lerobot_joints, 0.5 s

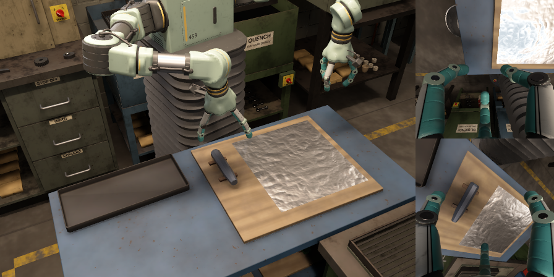R joints 106 42 -106 105 -94 88 129, 465 -162 166, -11 22 -97, 13 97 20, 142, tips 0 -82 147, 71 41 147, -71 41 147. L joints 103 45 -98 100 -116 108 -51, 505 246 182, 0 0 -100, 33 -94 0, 64, tips 0 40 146, 35 -20 147, -34 -20 147. Torso joints 379. Camera 1253 -711 921, -65 40 -64, 55 83 -4
{"right_j1.pos": 105.6, "right_j2.pos": 41.8, "right_j3.pos": -106.4, "right_j4.pos": 104.7, "right_j5.pos": -94.1, "right_j6.pos": 87.6, "right_j7.pos": 128.9, "right_grip.pos": 100, "right_thumb_x.pos": 0.0, "right_thumb_y.pos": -81.8, "right_thumb_z.pos": 146.7, "right_index_x.pos": 70.8, "right_index_y.pos": 40.8, "right_index_z.pos": 146.7, "right_middle_x.pos": -70.7, "right_middle_y.pos": 40.8, "right_middle_z.pos": 146.7, "left_j1.pos": 102.5, "left_j2.pos": 45.2, "left_j3.pos": -98.0, "left_j4.pos": 100.2, "left_j5.pos": -116.0, "left_j6.pos": 108.3, "left_j7.pos": -51.3, "left_grip.pos": 45, "left_thumb_x.pos": 0.0, "left_thumb_y.pos": 40.1, "left_thumb_z.pos": 146.3, "left_index_x.pos": 34.6, "left_index_y.pos": -19.9, "left_index_z.pos": 146.8, "left_middle_x.pos": -34.4, "left_middle_y.pos": -19.5, "left_middle_z.pos": 146.8, "t1.pos": 379.1}

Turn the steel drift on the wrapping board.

{"right_j1.pos": 112.6, "right_j2.pos": 35.6, "right_j3.pos": -118.0, "right_j4.pos": 103.1, "right_j5.pos": -97.0, "right_j6.pos": 84.0, "right_j7.pos": 136.7, "right_grip.pos": 100, "right_thumb_x.pos": 0.0, "right_thumb_y.pos": -81.8, "right_thumb_z.pos": 146.7, "right_index_x.pos": 70.7, "right_index_y.pos": 40.7, "right_index_z.pos": 146.8, "right_middle_x.pos": -70.7, "right_middle_y.pos": 40.7, "right_middle_z.pos": 146.8, "left_j1.pos": 102.5, "left_j2.pos": 45.3, "left_j3.pos": -97.9, "left_j4.pos": 100.2, "left_j5.pos": -115.9, "left_j6.pos": 108.3, "left_j7.pos": -51.3, "left_grip.pos": 45, "left_thumb_x.pos": 0.0, "left_thumb_y.pos": 40.4, "left_thumb_z.pos": 146.3, "left_index_x.pos": 34.6, "left_index_y.pos": -20.4, "left_index_z.pos": 146.8, "left_middle_x.pos": -35.1, "left_middle_y.pos": -19.9, "left_middle_z.pos": 146.7, "t1.pos": 379.0}
